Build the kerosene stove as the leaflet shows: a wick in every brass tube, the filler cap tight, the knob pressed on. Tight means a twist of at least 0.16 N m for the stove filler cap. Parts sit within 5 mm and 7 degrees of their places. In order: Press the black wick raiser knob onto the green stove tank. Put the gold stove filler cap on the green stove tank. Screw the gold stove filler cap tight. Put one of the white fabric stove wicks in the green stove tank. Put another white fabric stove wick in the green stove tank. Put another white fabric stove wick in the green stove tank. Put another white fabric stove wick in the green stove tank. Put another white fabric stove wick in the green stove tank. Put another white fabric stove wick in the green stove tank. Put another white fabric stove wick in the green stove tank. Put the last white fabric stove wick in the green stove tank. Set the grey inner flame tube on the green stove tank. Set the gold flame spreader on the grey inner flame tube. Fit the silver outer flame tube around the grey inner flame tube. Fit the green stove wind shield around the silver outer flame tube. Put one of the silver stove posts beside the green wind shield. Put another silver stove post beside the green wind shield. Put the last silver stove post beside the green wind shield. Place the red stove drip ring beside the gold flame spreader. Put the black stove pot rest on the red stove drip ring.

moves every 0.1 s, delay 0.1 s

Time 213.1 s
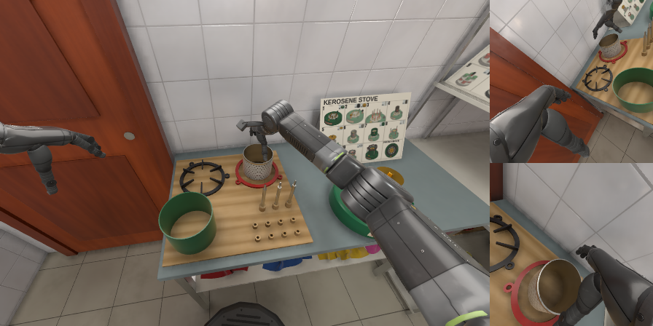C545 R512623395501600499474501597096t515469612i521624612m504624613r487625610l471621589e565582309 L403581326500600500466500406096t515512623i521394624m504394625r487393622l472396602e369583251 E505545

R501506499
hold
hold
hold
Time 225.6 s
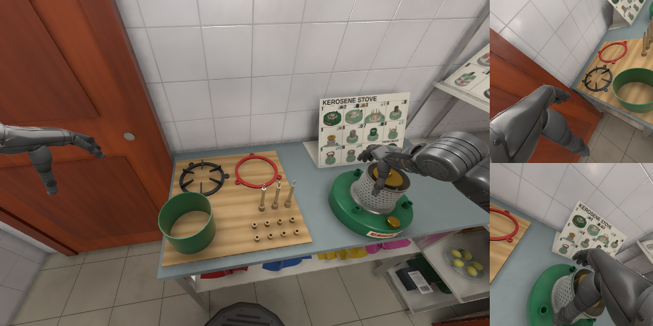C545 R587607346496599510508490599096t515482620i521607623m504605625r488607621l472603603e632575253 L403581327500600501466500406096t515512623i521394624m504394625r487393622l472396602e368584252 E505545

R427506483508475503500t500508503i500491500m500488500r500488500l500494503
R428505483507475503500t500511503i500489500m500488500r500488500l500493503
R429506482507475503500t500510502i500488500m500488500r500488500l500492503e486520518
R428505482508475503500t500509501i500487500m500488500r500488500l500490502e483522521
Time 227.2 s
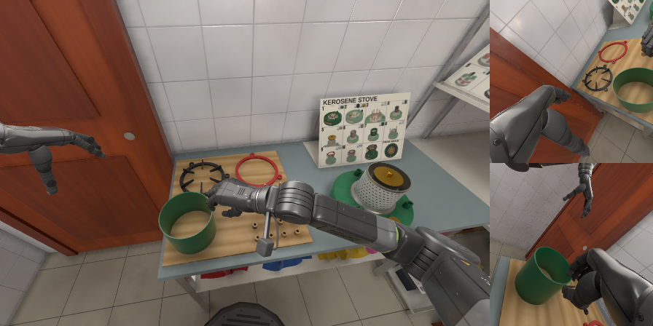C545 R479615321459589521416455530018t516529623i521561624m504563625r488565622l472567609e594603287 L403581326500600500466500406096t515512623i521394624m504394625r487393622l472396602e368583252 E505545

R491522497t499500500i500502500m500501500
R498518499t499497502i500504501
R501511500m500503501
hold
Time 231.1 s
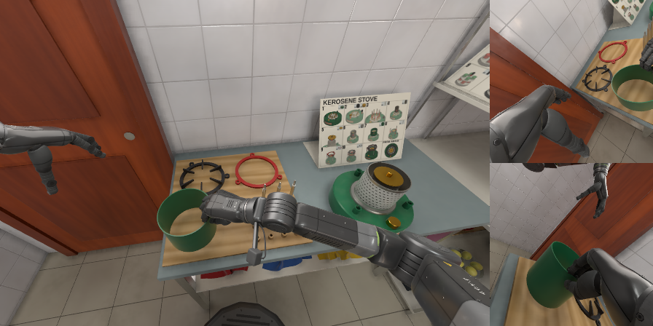C545 R474625320458588520415454524000t515540624i523553625m504554625r487562621l473550610e590607286 L403581326500600500466500406096t515512623i521394624m504394625r487393622l472396602e368583252 E505545

R508455502501499502500
R515447505
R524446508500501501500
R534448511500504501500
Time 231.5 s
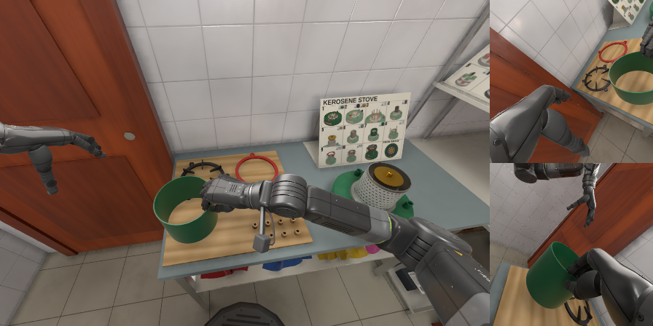C545 R478608321457588520415453523000t515540624i523553625m504554625r487562621l473550610e592600290 L403581326500600500466500406096t515512623i521394624m504394625r487393622l472396602e368583252 E505545

R543458513500508501500
R550467515501513501500
R554476517500515501500
R557483518501515501500
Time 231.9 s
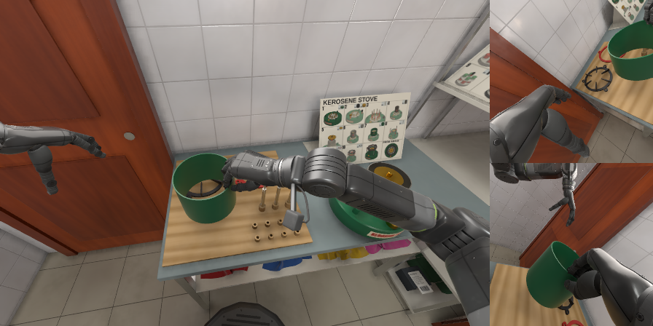C545 R494593326459588526418453533000t515540624i523553626m504554625r487562621l473550610e603590289 L403581326500600500466500406096t515512623i521394624m504394625r487393622l472396602e368583252 E505545

R559487519500514501500t503525488i497483492r501497499
R559489519500513501500
R560489518501513501500
R561489516501513500500
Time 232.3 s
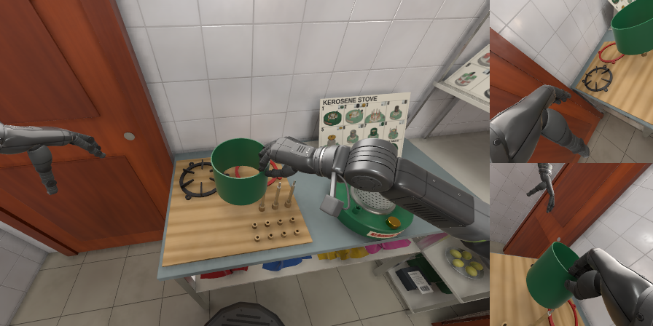C545 R512589333463588532425452546000t515540624i521553625m504554625r488562621l473550610e617584278 L403581326500600500466500406096t515512623i521394624m504394625r487393622l472396602e368583252 E505545

R561489513501512500500e529476461
R562488511501513501500e527474458
R562488508501513501500e525472456
R562488504500514501500
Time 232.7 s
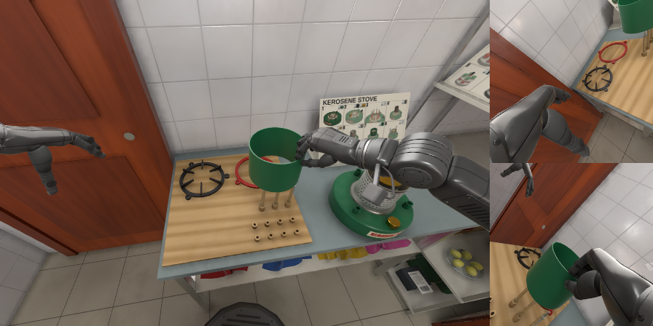C545 R535585339469587538434452557000t515540624i520553625m504554625r488561621l473550610e628575264 L403581326500600500466500406096t515512623i521394624m504394625r487393622l472396602e368584252 E505545

R562488501500514501500
R563487499501515501500
R561488496501515500500
R561487494501515500500
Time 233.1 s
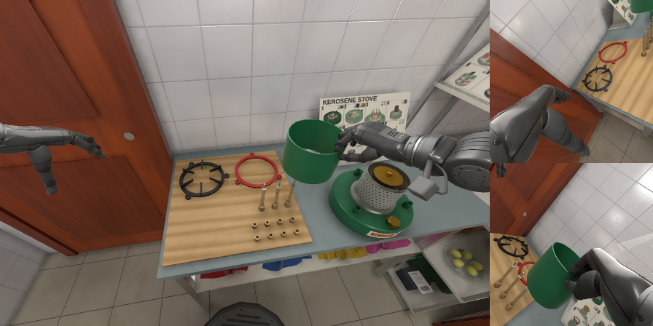C545 R559581340476587543446451568000t515540623i520553625m504554625r488561621l473550610e635565246 L403581326500600500466500406096t515512623i521394624m504394625r487393622l472396602e368583252 E505545

R561488491501515500500
R561487489501515501500
R560488488501515500500
R560487488501515500500
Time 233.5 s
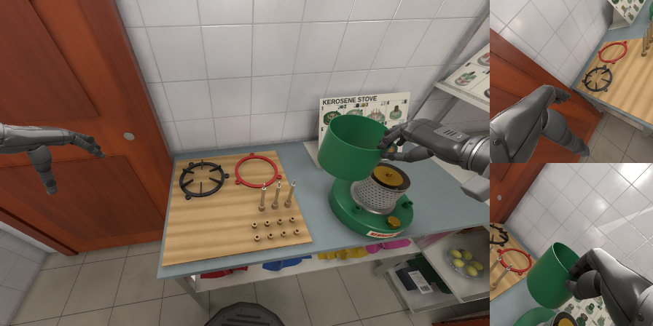C545 R582576337485587548460450577000t515540623i520553625m504554625r488561621l473550610e637551228 L403581326500600501466500406096t515512623i521394624m504394625r487393622l472396602e368583252 E505545

R558488489500515500500
R554489490500514501500
R544495491501512501500
R533502494501508500500
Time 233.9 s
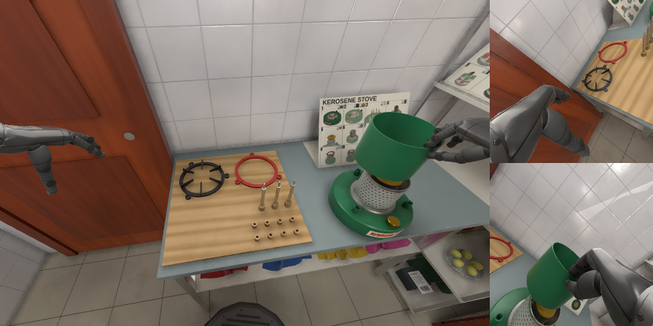C545 R607572333495586550478450584000t515540623i520553625m504554625r488561621l473550610e634540214 L403581327500600501466501406096t515512623i521394624m504394625r487393622l472396602e368583252 E505545

R520512496
R510519499e500502499
R503518500t505524489i499483493m501492496
R500510501
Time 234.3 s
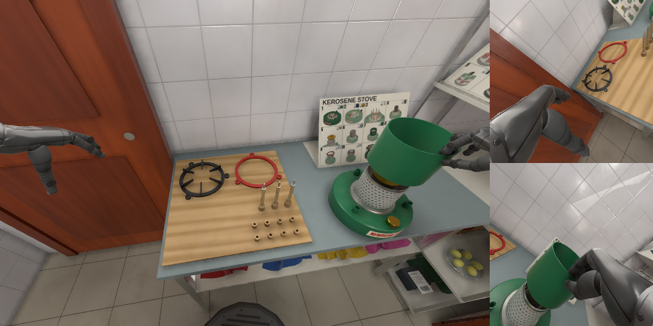C545 R614577331497586550482450585000t515540623i520553625m504554625r488561621l473550610e632538211 L403581327500600501466501406096t515512623i521394624m504394625r487393622l472396602e368583252 E505545

hold
R499499500501501500500
hold
hold
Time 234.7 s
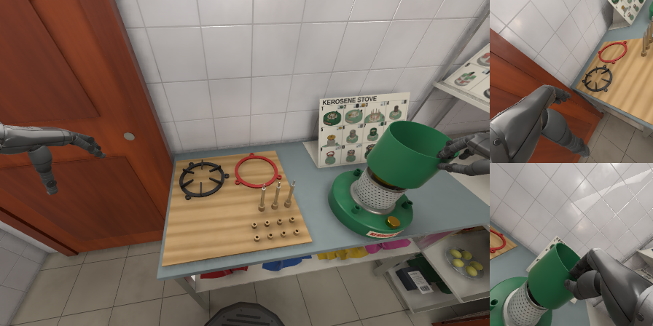C545 R614579331498586551482450585000t516540624i517553625m504553625r488560620l473550610e632538211 L403581327500600501466501406096t515512623i521394624m504394625r487393622l472396602e368584252 E505545

Rt503524489
hold
hold
R500499502
Rt502524489i503483492
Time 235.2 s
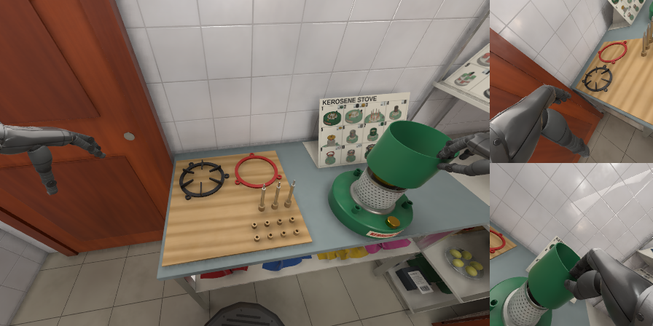C545 R614579331498586551483450585000t516540624i517553625m504553625r488560620l473550610e632538211 L403581327500600501466501406096t515512623i521394624m504394625r487393622l472396602e368584252 E505545

R499499502
hold
hold
hold
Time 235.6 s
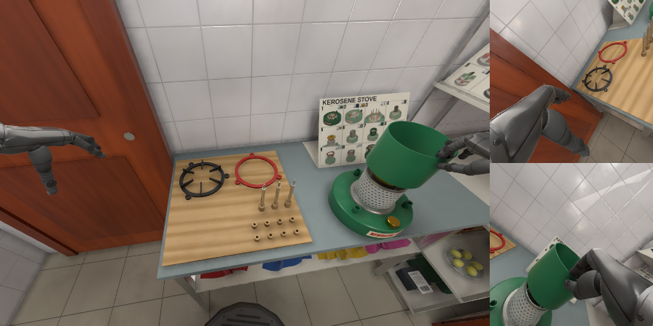C545 R614579331498586551483450585000t516540623i517553625m505553625r488560620l473550610e632539211 L403581327500600501466501406096t515512623i521394624m504394625r487393622l472396602e368584252 E505545

R498499500500500498500t501524490
R496500500500500496500
R495504500500500496500
R496509500500500497500
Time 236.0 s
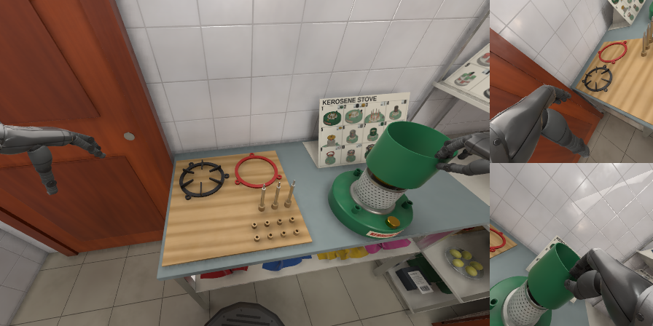C545 R613579331500586550481451585000t515540624i517553625m504553625r488560620l473550610e632539211 L403581327500600501466501406096t515512623i521394624m504394625r487393622l472396602e368584252 E505545

R497520500
R499530501
R500539501t500523489i502482492r499499500
R501542501
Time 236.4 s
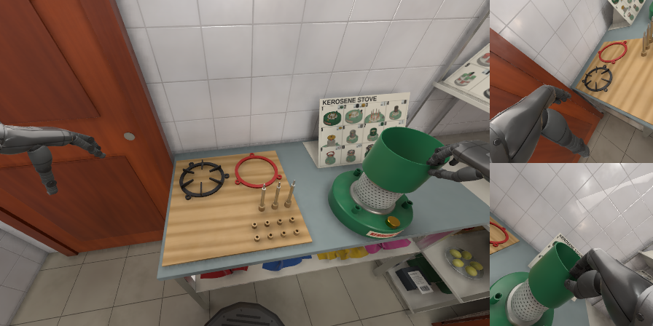C545 R612586331502587550480452585000t515541624i517553625m504553625r488560620l473550610e633542212 L403581327500600501466501406096t515512623i521394624m504394625r487393622l472396602e368584252 E505545

R501543500i501483493
R500541500i498486494r500497499
R499535500t499524489i497488495m500493496
R499529501
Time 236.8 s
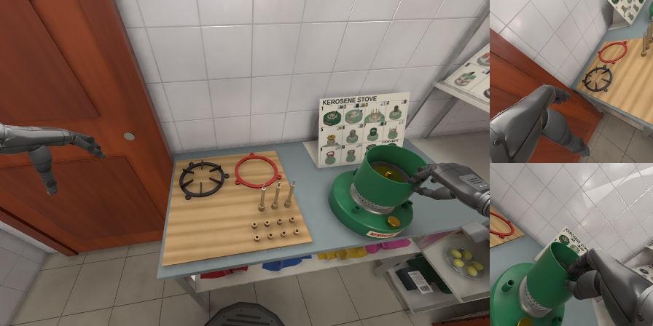C545 R612603331502587550480452585000t516540624i523553625m505554625r487562621l473550610e635550214 L403581327500600501466501406096t515512623i521394624m504394625r487393622l472396602e368584252 E505545

R500521501i499485493r501496499
R500515501
R500511500
R500510500i496488495r500495498
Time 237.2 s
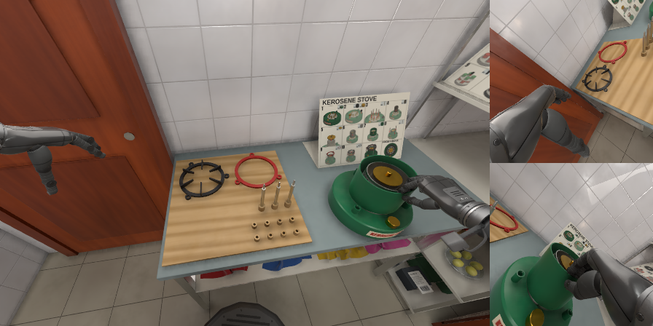C545 R612612331502587550480451585000t515540624i523553625m504554625r488561621l473550610e635556216 L403581327500600501466501406096t515512623i521394624m504394625r487393622l472396602e368584252 E505545

R500507500
hold
Rt501523490i499485494
hold
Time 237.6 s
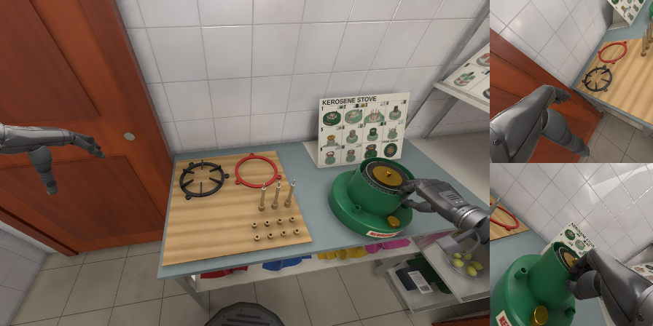C545 R612615331502586550480451585000t514540623i520554625m504554625r487561621l473550610e635558217 L403581327500600501466501406096t515512623i521394624m504394625r487393622l472396602e368584253 E505545

hold
R501499502
R501497502
R501496502499500500500
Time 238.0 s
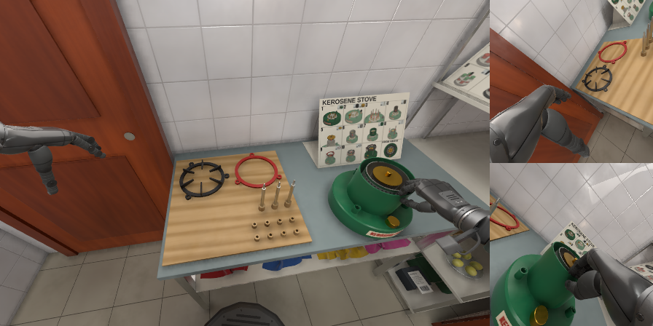C545 R612615331502586550480451585000t514540623i520553626m504554625r487561621l473550610e635558217 L403581327500600501466501406096t515512623i521394624m504394625r487393622l472396602e368583253 E505545

R502496501499500501500
R503495501499500502500
R504494501499500502500
R504494501499500502500
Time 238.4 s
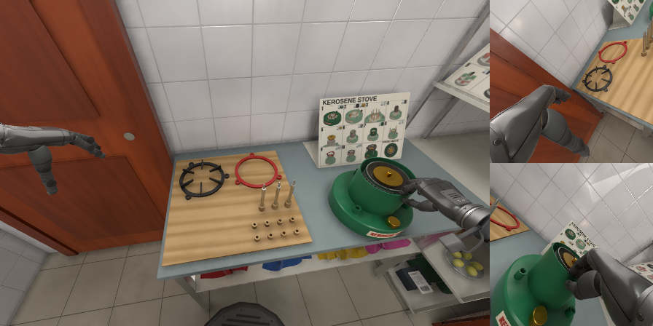C545 R613614331501587548481453586000t514540624i520553626m504554625r487561621l473550610e635556217 L403581327500600501466501406096t515512623i521394624m504394625r487393622l472396602e368584252 E505545

R503495501500500502500t502523490m500493497r501495498
hold
hold
hold
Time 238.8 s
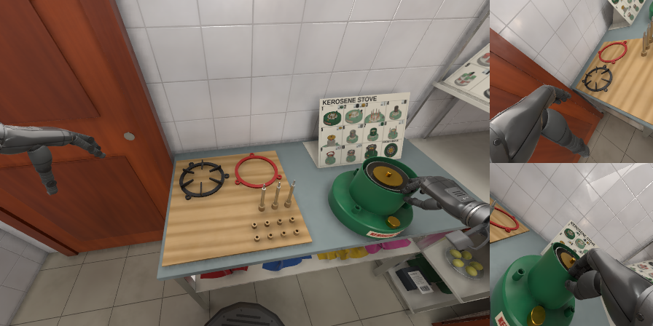C545 R614613331499588548482453586000t514540624i520554626m504554625r488560621l473550610e635554217 L403581327500600501466501406096t515512623i521394624m504394625r487393622l472396602e368584252 E505545

hold
hold
R500498500
R500497499
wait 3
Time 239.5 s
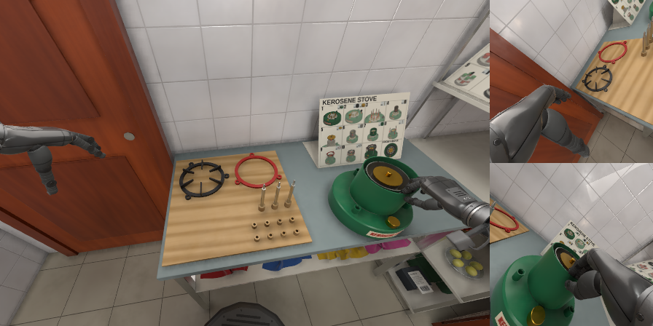C545 R614613331499588548482453586000t514540624i520554626m504554625r488560621l473550610e635554217 L403581327500600501466500406096t515512623i521394624m504394625r487393622l472396602e368584252 E505545

hold
R500499501500500501500
R500499501500500502500
hold
R500499501501500502500
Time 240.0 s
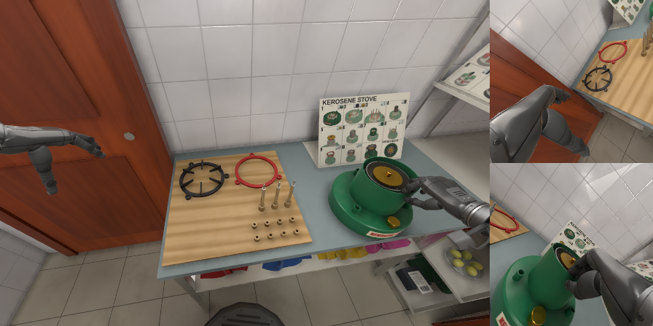C545 R614613331497588547483453587000t514540624i520554626m504554625r488560621l473550610e635553217 L403581327500600501466501406096t515512623i521394624m504394625r487393622l472396602e368584252 E505545

R500500501t503522491i499484493m501494497r500495498
R501501501
R501502501
R500502501
